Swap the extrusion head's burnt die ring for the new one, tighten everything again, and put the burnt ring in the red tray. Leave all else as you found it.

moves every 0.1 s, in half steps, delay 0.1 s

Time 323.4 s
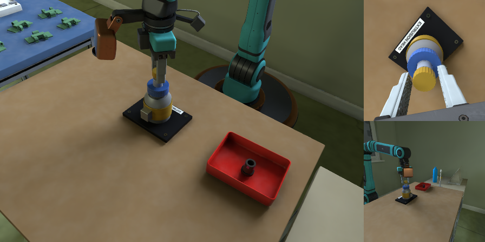C546 R490607391500600501539501408038

R501498502500356500500
R501498502499356498500
R501498502499354498500
R501498502499354498500
R501498502500354500500
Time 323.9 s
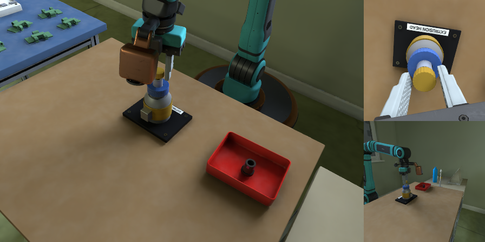C546 R490607391500600501599501484038

R502496501500354500500
R502496501500356500500
R501498502499356498500
R501498502499356498500
R501498502502354499500
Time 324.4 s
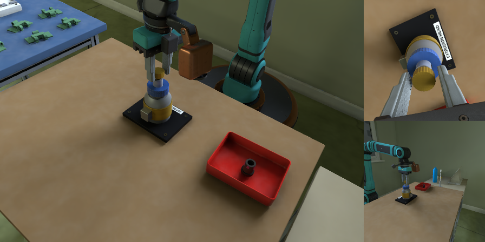C546 R490607391499600500565501576038

R501498502502356499462
R502498501500410500500
R501498502500498500500
R501498502500580500500
R501498502500626500500
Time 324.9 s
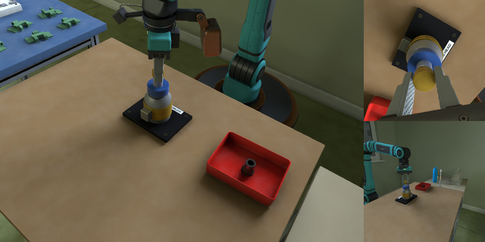C546 R490607391499600500500500600028

R501498502500642500500
R501498502500646500500
R501498502500646500500
R501498502500646500500
R501498502500646500500
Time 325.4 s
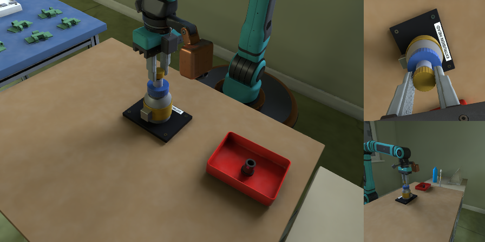C546 R490607391500600500583500556028

R501498502498644501500
R501498502498644501500
R501498502498644501500
R501498502500646500500
R501498502500646500500
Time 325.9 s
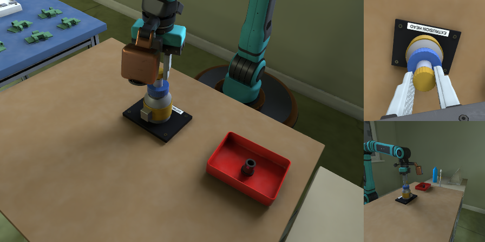C546 R490607391500600500595500468028

R501498502500646500500
R501498502500646500500
R501498502500646500500
R501498502501646502500
R501498502501644502500
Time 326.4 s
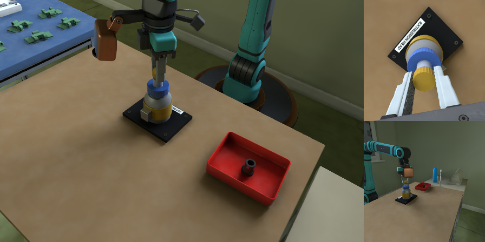C546 R490607391500600500522500403028

R501498502500644500500
R501498502500644500500
R501498502500646500500
R501498502500646500500
R501498502500646500500
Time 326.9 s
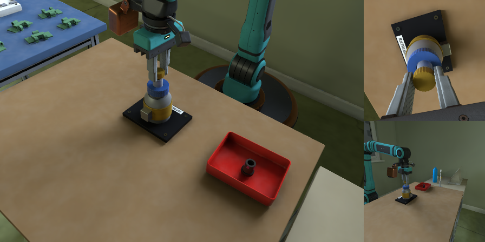C546 R490607391500600500429500429028

R501498502500646500500
R501498502500648500500
R501498502500636500500
R501498502501596498500
hold
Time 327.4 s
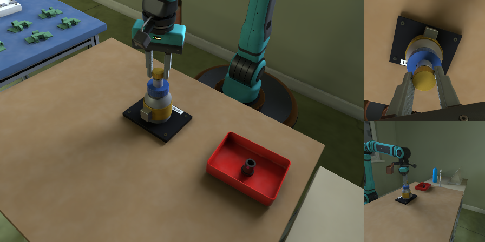C546 R490607391500600500402500521029

hold
hold
hold
R501498502498502501514
R501498502498502501513
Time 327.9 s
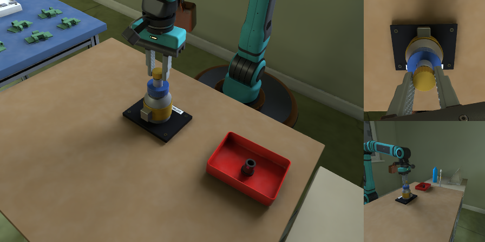C546 R490607391500600500409500542028

hold
hold
R502498501500500500540
R502488501500500500540
R502474501500500500540
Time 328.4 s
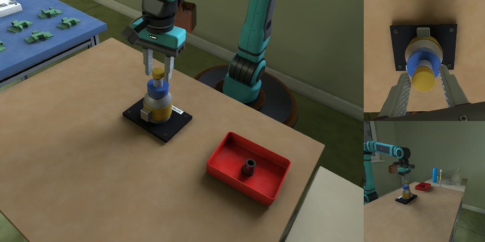C546 R490607391500600500409500542043

R501456502501486502540
R501442502501464502527
R504432505497436505500
R507426510494412508500
R513424517490394515500
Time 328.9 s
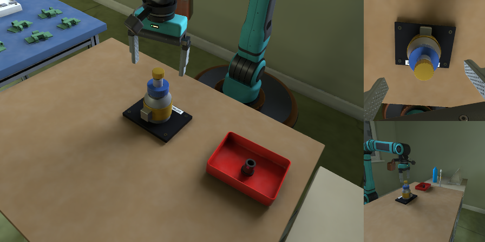C546 R490598391499600499402499522110

R514428521486386523500
R516436520485384529500
R516442520485386534500
R516448520488386539500
R516454518493388540500
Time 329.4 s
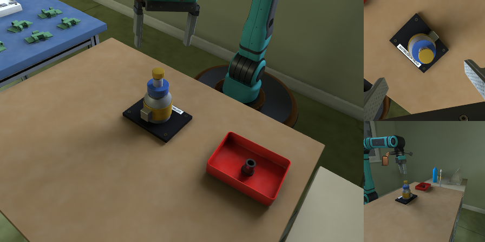C546 R493586394489599487413484454110

R513462517498396538500
R513468515501410533500
R510478512503438524500
R507484509502466514500
hold
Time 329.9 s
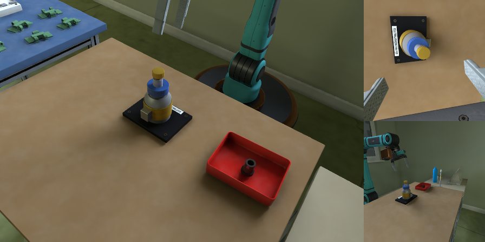C546 R495578398480594473470468410110

R502496501501496502500
hold
hold
hold
R501498502
